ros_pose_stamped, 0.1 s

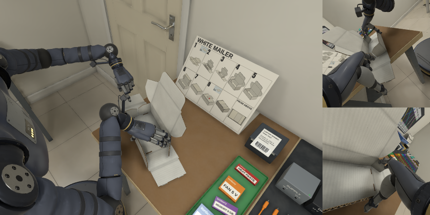R 462 -74 854, 12 -10 -99, 77 -62 16, 96, tips 15 -29 113, 21 118 116, 3 128 112, -12 115 117, -28 112 96. L 496 229 852, 0 -21 -98, 1 98 -21, 71, tips 15 12 123, 15 -105 124, 6 -44 75, -10 -40 66, -21 -39 60. Base. Camera 244 -478 1569, 37 55 -75, 83 -55 1
right_pose: {position: {x: 0.4619, y: -0.0741, z: 0.8537}, orientation: {x: 0.899, y: 0.431, z: 0.035, w: 0.071}}
right_gripper: {position: 0.0960}
right_thumb: {thumb_x: 0.0147, thumb_y: -0.0295, thumb_z: 0.1127}
right_index: {index_x: 0.0212, index_y: 0.1184, index_z: 0.1163}
right_middle: {middle_x: 0.0027, middle_y: 0.1278, middle_z: 0.1116}
right_ring: {ring_x: -0.0122, ring_y: 0.1151, ring_z: 0.1166}
right_little: {little_x: -0.0281, little_y: 0.1118, little_z: 0.0963}
left_pose: {position: {x: 0.4957, y: 0.2286, z: 0.8518}, orientation: {x: -0.007, y: -0.995, z: 0.104, w: 0.001}}
left_gripper: {position: 0.0714}
left_thumb: {thumb_x: 0.0150, thumb_y: 0.0121, thumb_z: 0.1230}
left_index: {index_x: 0.0152, index_y: -0.1051, index_z: 0.1237}
left_middle: {middle_x: 0.0062, middle_y: -0.0436, middle_z: 0.0745}
left_ring: {ring_x: -0.0098, ring_y: -0.0400, ring_z: 0.0664}
left_little: {little_x: -0.0212, little_y: -0.0392, little_z: 0.0599}
base: {forward: 0.0000, left: 0.0000, turn_left: 0.000}

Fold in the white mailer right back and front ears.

right_pose: {position: {x: 0.4624, y: -0.0741, z: 0.8482}, orientation: {x: 0.899, y: 0.434, z: 0.028, w: 0.060}}
right_thumb: {thumb_x: 0.0154, thumb_y: -0.0288, thumb_z: 0.1131}
right_middle: {middle_x: 0.0038, middle_y: 0.1203, middle_z: 0.1151}
right_ring: {ring_x: -0.0123, ring_y: 0.1149, ring_z: 0.1167}
left_pose: {position: {x: 0.5018, y: 0.2309, z: 0.8385}, orientation: {x: -0.016, y: -0.992, z: 0.124, w: 0.006}}
left_gripper: {position: 0.0577}
left_thumb: {thumb_x: 0.0150, thumb_y: 0.0012, thumb_z: 0.1247}
left_index: {index_x: 0.0152, index_y: -0.0951, index_z: 0.1253}
left_middle: {middle_x: 0.0062, middle_y: -0.0436, middle_z: 0.0744}
left_ring: {ring_x: -0.0100, ring_y: -0.0406, ring_z: 0.0659}
left_little: {little_x: -0.0210, little_y: -0.0393, little_z: 0.0598}
